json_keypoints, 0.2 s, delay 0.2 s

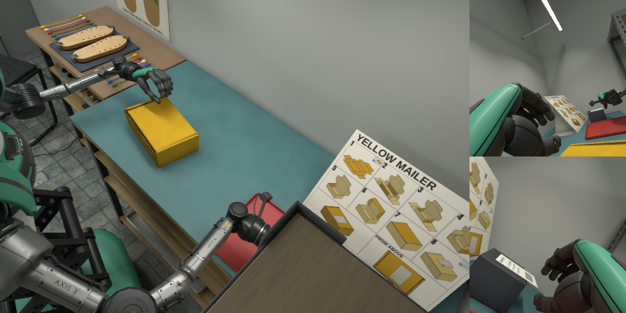R 599 -524 111, 32 -71 -62, 27 -56 78, 28, tips 15 25 124, 21 69 125, 4 69 126, -12 70 122, -28 72 109. L 508 163 158, 13 -89 -45, -39 37 -84, 23, tips 15 -28 124, 21 -65 125, 4 -66 125, -12 -66 121, -28 -68 109. Base. Camera 242 -609 826, 40 50 -76, 84 -53 10
{"right": {"points": [560.3, -438.5, 186.1, 592.3, -510.5, 92.4, 605.4, -537.7, 130.3], "thumb": [15.3, 25.4, 124.5], "index": [20.9, 68.7, 125.3], "middle": [3.9, 68.9, 125.8], "ring": [-12.4, 69.8, 121.6], "little": [-27.8, 71.6, 109.1]}, "left": {"points": [491.8, 269.6, 212.0, 499.6, 171.2, 140.5, 516.3, 155.6, 176.5], "thumb": [15.3, -27.8, 124.1], "index": [20.6, -65.3, 125.1], "middle": [3.6, -65.8, 125.0], "ring": [-12.3, -65.9, 121.5], "little": [-27.6, -68.0, 109.3]}, "base": [0.0, 0.0, 0.000]}

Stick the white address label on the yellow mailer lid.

{"right": {"points": [560.6, -464.1, 169.0, 592.7, -546.7, 84.6, 602.3, -570.7, 125.6], "thumb": [15.4, 25.1, 124.5], "index": [20.9, 68.1, 125.3], "middle": [3.9, 69.3, 126.1], "little": [-27.0, 71.1, 109.1]}, "left": {"points": [492.1, 269.8, 212.0, 499.9, 171.4, 140.5, 516.6, 155.8, 176.6], "thumb": [15.2, -28.1, 124.0], "index": [20.5, -66.1, 124.8], "middle": [3.5, -65.7, 125.0], "ring": [-12.3, -66.0, 121.0], "little": [-27.4, -67.9, 109.3]}}
